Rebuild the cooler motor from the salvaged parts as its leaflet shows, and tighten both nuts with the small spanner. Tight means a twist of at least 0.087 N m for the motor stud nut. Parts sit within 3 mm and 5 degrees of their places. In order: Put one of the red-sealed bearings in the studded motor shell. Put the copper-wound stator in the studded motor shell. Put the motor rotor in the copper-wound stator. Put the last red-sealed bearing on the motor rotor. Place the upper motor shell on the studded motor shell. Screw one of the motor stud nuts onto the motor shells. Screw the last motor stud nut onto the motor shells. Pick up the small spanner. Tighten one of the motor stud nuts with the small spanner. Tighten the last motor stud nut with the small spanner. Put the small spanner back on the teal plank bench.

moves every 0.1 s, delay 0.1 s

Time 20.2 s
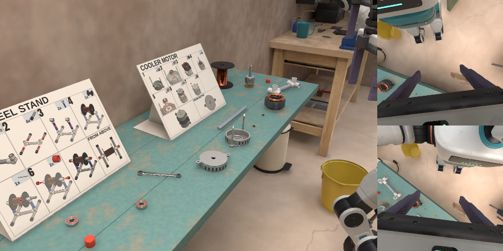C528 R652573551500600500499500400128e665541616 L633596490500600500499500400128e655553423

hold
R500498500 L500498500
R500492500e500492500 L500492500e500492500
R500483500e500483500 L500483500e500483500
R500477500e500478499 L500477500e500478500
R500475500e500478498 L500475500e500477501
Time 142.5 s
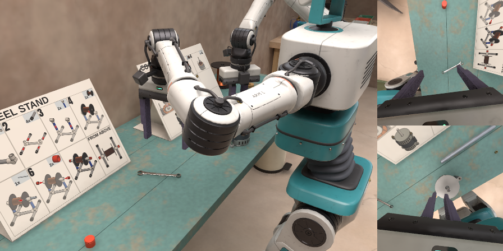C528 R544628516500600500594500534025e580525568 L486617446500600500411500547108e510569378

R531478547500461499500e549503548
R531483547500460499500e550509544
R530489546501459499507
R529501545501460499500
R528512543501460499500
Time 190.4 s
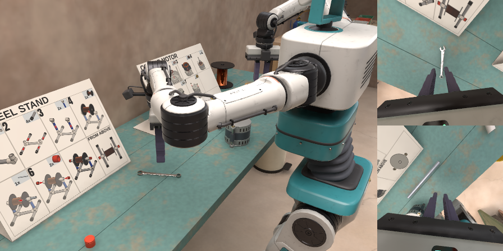C528 R573624567499600499600501503020e633537603 L480642465500600500500500600028e499574391

R532489551502500499500e554539502 L498507506501510500500
R532490550
R530490548 L500500500
R528491545
R522493535
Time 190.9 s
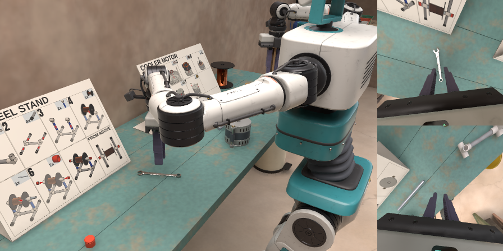C528 R590618593499600499600501503020e663558603 L479645467500600501513499599026e497575394

R515495524
R507497513
R502499505
hold
hold
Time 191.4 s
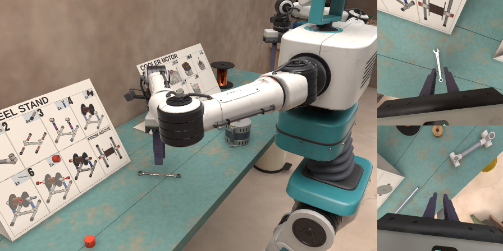C528 R595617602500600500600500503020e669564601 L479645467500600501512499599026e497575394

L499510499
L498520498499501500500
L498524497e500504500
L499523498e500502500
L499518499
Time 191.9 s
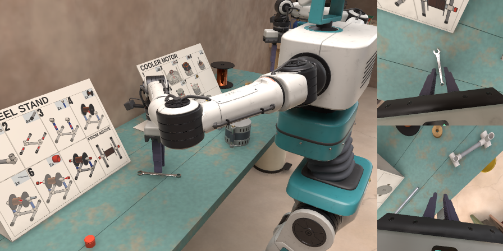C528 R595617602500600500600500503020e669564601 L478654466500600500513500599026e497577394

L500511500
L500505499
hold
hold
L500500500500500501474
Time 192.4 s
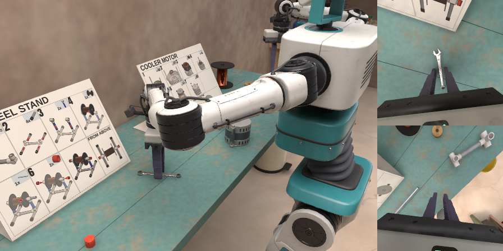C528 R595617602500600500600500503020e669564601 L478658466500600500513500599026e497577394

hold
L500500500500500500500
hold
hold
hold
L502492502500496500500
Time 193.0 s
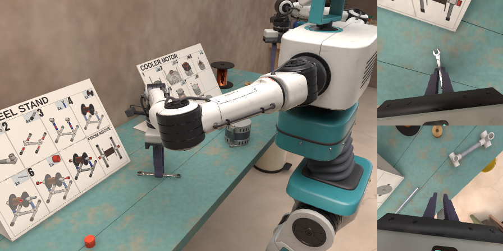C528 R595617602500600500600500503020e669564601 L478658466500600500513500599009e497577394

L505484504500489499500
L511483508500475499500
L516487513500463500500
L518489515500456500500
L519490516500454500500
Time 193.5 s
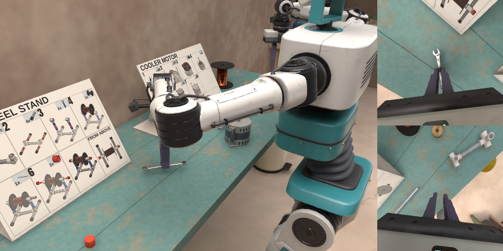C528 R595617602500600500600500503020e669564601 L484651470500600500470500595009e496577396

L519490515500454500500e493497513
L519490515500454500500
L519490515500454499500
L519490515500454499500
L519490515500454499500
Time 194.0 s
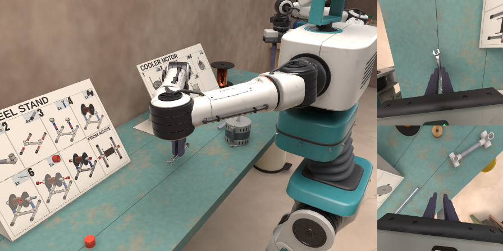C528 R595617602500600500600500503020e669564601 L494645479500600500408500539009e492576403

R500500500 L519490515500454500500
L519490515500454500500e494498518
L519489515500454500500e494497520
L519490515500454499500e494497521
L519491515500454499500e494497519
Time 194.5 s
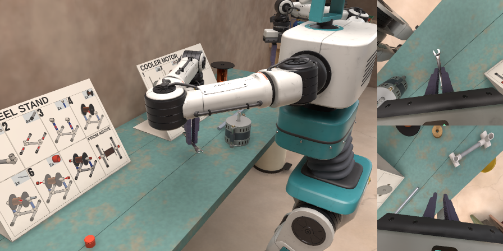C528 R595617602500600500600500503020e669563601 L504640487500600500411500455009e489576412

L519489516500454500500
L519489516500454500500
L519490515500454500500
L519490515501454500500
L518490514501455499500
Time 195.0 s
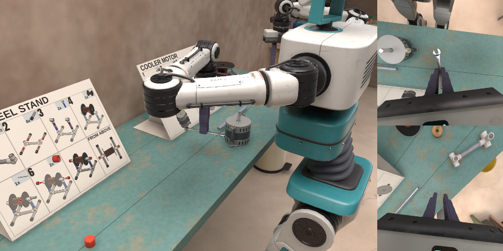C528 R595616602500600500600500503020e669564601 L515634495500600499477499403009e486574425

L517491513500458499500e499491522
L513493511500467500500e499492517
L509495508500477500500
L504497504501488499500
L501499501
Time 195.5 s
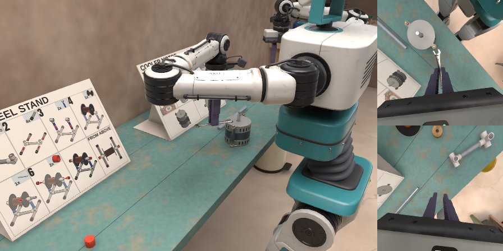C528 R595616602500600500600500503020e669564601 L522630501500600500537500407009e485572436

L500500499500500500500
hold
L500500500
hold
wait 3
L501509500500499500500
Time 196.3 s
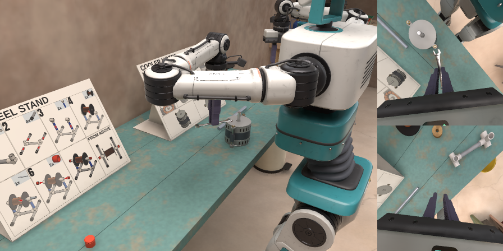C528 R595617602500600500600500503020e669564601 L522630501500600500538500408009e485572436

L502517500500498500500
L502516500
L502512502
L504506503
L505502504
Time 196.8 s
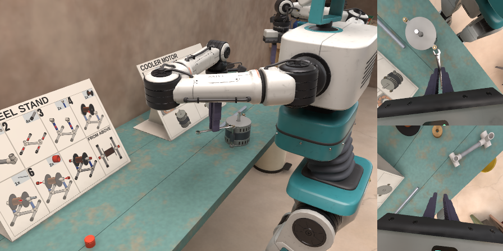C528 R595617602500600500600500503020e669564601 L523637501500600500540500408009e486575436

L506500505
L506500505
L503499503
L501500501
hold
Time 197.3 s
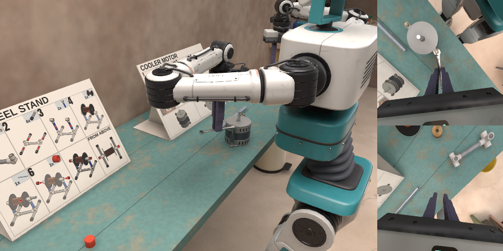C528 R595617602500600500600500503020e669564601 L525637503500600500540500408009e486575439

hold
L499500505500507500500
L497500508500514500500
L497500510500517500500
L498499511501518501500
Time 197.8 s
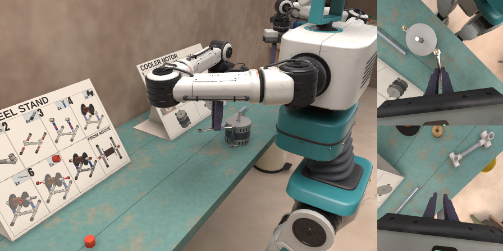C528 R595617602500600500600500503020e669564601 L525637505501600499527499404009e486576441

L499499511501518501500
L499500511501518500500
L500500510501517500500
L501500510501517500500
L501500511501518500500
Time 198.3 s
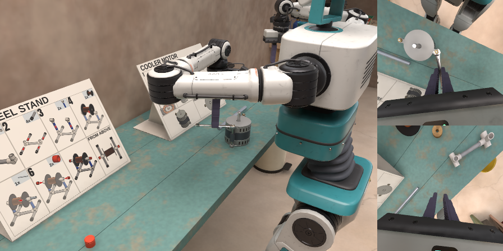C528 R595616602500600500600500503020e669564601 L524637510500600499494499400009e486576446

L502500511501518500500
L503500511501518500500e501495508
L504500510501518500500e502497509
L504500510501518500500e502499509
L505499510501518500500
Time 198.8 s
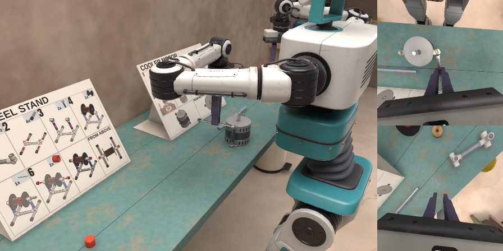C528 R595616602500600501600500503020e669564601 L525637516500600499461499408009e487575451

L506499510501518500500
L507499509501519500500
L508500507500519499500
L508500506500518499500
L506500503500511499500
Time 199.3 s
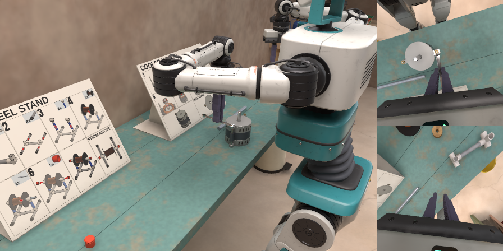C528 R595616602500600500600500503020e669564601 L527637521499600500434499425009e489574456

L504500500500505499500
hold
L500500500500500500500
hold
hold
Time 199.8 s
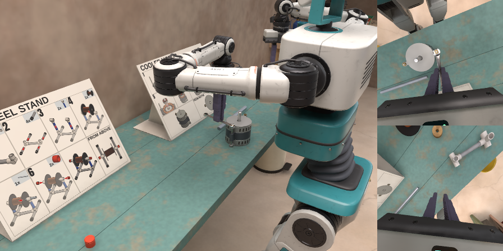C528 R595617602500600500600500503020e669564601 L528637521499600500430499429010e489574457

hold
hold
L503500502500506500500
L505500504500511500500
L504500502500509500500
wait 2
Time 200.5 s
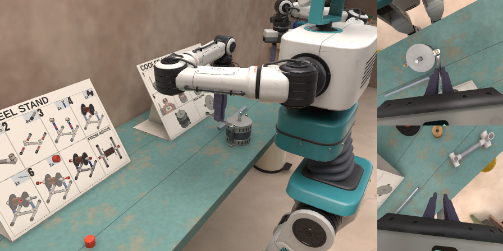C528 R595617602500600500600500503020e669564601 L528637523499600500424499435010e489574459

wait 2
L500500497499498499500
L499500496499495499500
L496500498499495499500
L494500501499497499500
L491497503
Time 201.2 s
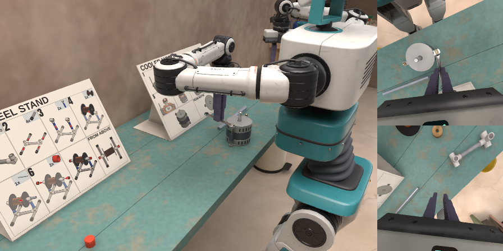C528 R595617602500600500600500503020e669564601 L528637522500600500427500431009e489575458

L492493504500499500500
L497483504500493500500
L505475504500484500500
L512475506500471501500
L517481507500460501500
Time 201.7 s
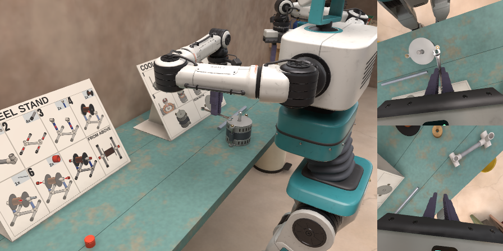C528 R595616602500600500600500503020e669564601 L526630524501600500437500422009e489571459

L519495508500456500500e506493515
L518508508500458499500e506499514
L514512506500467499500e505503511
L510510505500478500500
L505506502501489500500
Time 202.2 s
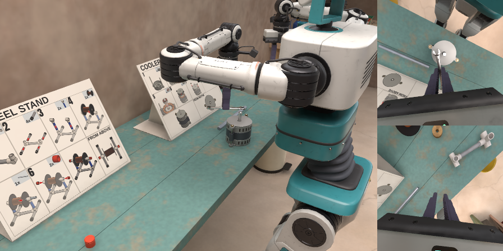C528 R595617602500600500600500503020e669564601 L535629528500600499505499400009e493569467

L502502500501496500500
hold
hold
hold
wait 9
L498508501500499500500
